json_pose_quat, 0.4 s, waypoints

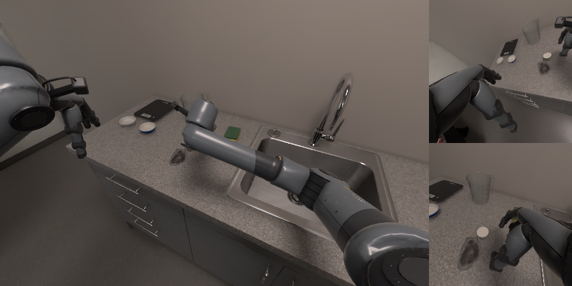R 681 -133 130, 27 34 -90, 67 -74 -8, 39, tips 17 9 116, 27 84 117, 6 44 75, -13 40 66. L 550 154 300, 0 0 -100, -100 0 0, 96, tips 17 13 122, 29 -106 123, 6 -107 125, -18 -107 121. Camera 131 -27 561, 73 -24 -64, -31 -95 0
{"right": {"position": [0.681, -0.133, 0.130], "rotation": [0.114, -0.914, -0.340, -0.190], "gripper": 0.039, "thumb": [0.017, 0.009, 0.116], "index": [0.027, 0.084, 0.117], "middle": [0.006, 0.044, 0.075], "ring": [-0.013, 0.040, 0.066]}, "left": {"position": [0.550, 0.154, 0.300], "rotation": [0.000, 0.707, -0.707, 0.000], "gripper": 0.096, "thumb": [0.017, 0.013, 0.122], "index": [0.029, -0.106, 0.123], "middle": [0.006, -0.107, 0.125], "ring": [-0.018, -0.107, 0.121]}}

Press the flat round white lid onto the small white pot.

{"done": true}
